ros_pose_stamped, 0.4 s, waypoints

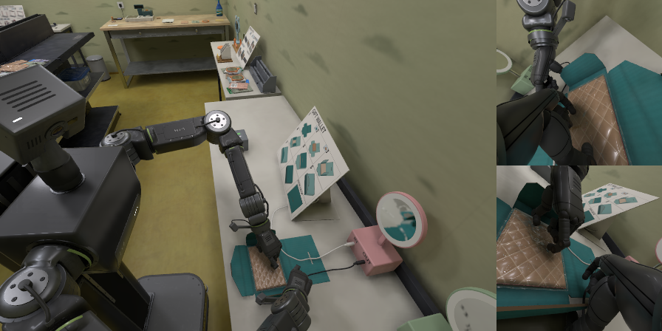R 580 -110 9, 8 15 -99, 48 86 17, 33, tips 11 8 91, 13 70 92, 5 37 63, -8 34 55, -18 33 50. L 511 -20 10, 2 -2 -100, -51 86 -3, 32, tips 13 -9 91, 13 -70 91, 5 -36 63, -8 -34 55, -18 -33 50. Base. Camera 429 -381 759, 5 74 -67, 100 -6 0
right_pose: {position: {x: 0.5805, y: -0.1096, z: 0.0087}, orientation: {x: 0.249, y: 0.965, z: 0.081, w: 0.018}}
right_gripper: {position: 0.0330}
right_thumb: {thumb_x: 0.0110, thumb_y: 0.0078, thumb_z: 0.0914}
right_index: {index_x: 0.0129, index_y: 0.0700, index_z: 0.0916}
right_middle: {middle_x: 0.0052, middle_y: 0.0369, middle_z: 0.0625}
right_ring: {ring_x: -0.0083, ring_y: 0.0337, ring_z: 0.0553}
right_little: {little_x: -0.0182, little_y: 0.0329, little_z: 0.0498}
left_pose: {position: {x: 0.5107, y: -0.0200, z: 0.0101}, orientation: {x: -0.266, y: 0.964, z: -0.013, w: 0.005}}
left_gripper: {position: 0.0320}
left_thumb: {thumb_x: 0.0132, thumb_y: -0.0085, thumb_z: 0.0910}
left_index: {index_x: 0.0127, index_y: -0.0699, index_z: 0.0915}
left_middle: {middle_x: 0.0054, middle_y: -0.0364, middle_z: 0.0626}
left_ring: {ring_x: -0.0084, ring_y: -0.0337, ring_z: 0.0553}
left_little: {little_x: -0.0180, little_y: -0.0328, little_z: 0.0496}
base: {forward: 0.0000, left: 0.0000, turn_left: 0.000}

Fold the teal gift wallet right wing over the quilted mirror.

right_pose: {position: {x: 0.5782, y: -0.0978, z: 0.0213}, orientation: {x: 0.248, y: 0.962, z: 0.113, w: 0.029}}
right_gripper: {position: 0.0314}
right_thumb: {thumb_x: 0.0144, thumb_y: 0.0095, thumb_z: 0.0906}
right_index: {index_x: 0.0124, index_y: 0.0703, index_z: 0.0917}
right_middle: {middle_x: 0.0052, middle_y: 0.0370, middle_z: 0.0625}
right_ring: {ring_x: -0.0083, ring_y: 0.0338, ring_z: 0.0554}
right_little: {little_x: -0.0181, little_y: 0.0329, little_z: 0.0497}
left_pose: {position: {x: 0.5096, y: -0.0196, z: 0.0040}, orientation: {x: -0.267, y: 0.964, z: -0.017, w: 0.004}}
left_gripper: {position: 0.0339}
left_thumb: {thumb_x: 0.0170, thumb_y: -0.0061, thumb_z: 0.0911}
left_index: {index_x: 0.0129, index_y: -0.0698, index_z: 0.0926}
left_middle: {middle_x: 0.0057, middle_y: -0.0364, middle_z: 0.0627}
left_ring: {ring_x: -0.0084, ring_y: -0.0338, ring_z: 0.0559}
left_little: {little_x: -0.0176, little_y: -0.0336, little_z: 0.0492}
base: {forward: -0.0001, left: -0.0004, turn_left: 0.000}
